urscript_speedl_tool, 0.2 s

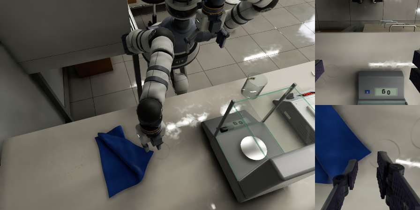R -25 687 290, 0 100 0, 89 0 46, 29. L 168 507 599, 0 100 0, 96 0 29, 120. Camera 768, -1 83 56, 100 1 0

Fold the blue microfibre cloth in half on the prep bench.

speedl(in_tool([0.012, -0.053, 0.130, 0.00, 0.00, 0.35]), a=5) # right
rq_move(193) # right
speedl(in_tool([0.000, 0.000, 0.000, 0.00, 0.00, 0.00]), a=5) # left
rq_move(0) # left
